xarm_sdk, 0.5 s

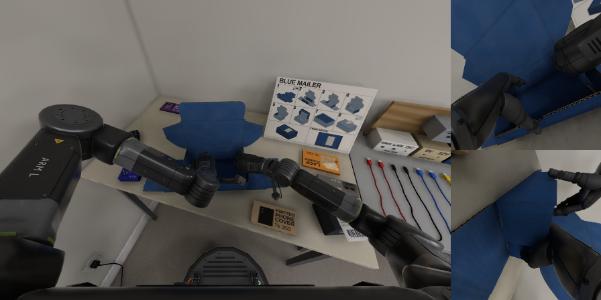R 494 -79 847, 81 8 -58, -9 100 1, 0, tips 14 40 123, 21 53 126, 5 53 125, -14 51 122, -28 48 109. L 408 57 886, 24 2 -97, -97 -10 -24, 96, tips 15 13 123, 21 -102 125, 4 -106 125, -12 -107 121, -28 -104 102. Base. Head 0 49. Camera 79 -1 1411, 65 0 -76, 0 -100 0
right.set_servo_cartesian([494.3, -78.8, 846.9, 179.5, 54.6, -175.1])
right.set_gripper_position(0)
right.move_thumb(14.4, 39.9, 123.1)
right.move_index(20.7, 52.8, 126.1)
right.move_middle(4.6, 52.7, 125.0)
right.move_ring(-13.6, 51.0, 122.2)
right.move_little(-27.9, 48.4, 109.4)
left.set_servo_cartesian([407.5, 56.6, 886.3, -166.1, -0.1, -84.3])
left.set_gripper_position(850)
left.move_thumb(14.9, 12.8, 122.8)
left.move_index(21.3, -102.3, 125.3)
left.move_middle(4.0, -106.1, 125.4)
left.move_ring(-12.4, -107.3, 121.1)
left.move_little(-28.4, -104.3, 102.3)
base.move(0.0, 0.0, 0.0)
head.move(-0.1, 48.6)

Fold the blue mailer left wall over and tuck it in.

right.set_servo_cartesian([492.7, -80.3, 839.2, 179.6, 56.3, -176.3])
right.move_thumb(19.5, 56.0, 117.1)
right.move_index(20.1, 42.0, 122.4)
right.move_middle(4.4, 48.7, 123.0)
right.move_ring(-12.1, 45.0, 119.2)
left.set_servo_cartesian([410.8, 56.3, 885.7, -166.1, 0.0, -84.3])
left.move_thumb(15.9, 10.8, 123.8)
left.move_index(21.4, -105.9, 123.9)
left.move_middle(4.0, -106.5, 125.4)
left.move_ring(-12.4, -107.2, 121.2)
left.move_little(-27.9, -103.6, 102.6)
head.move(0.0, 48.6)
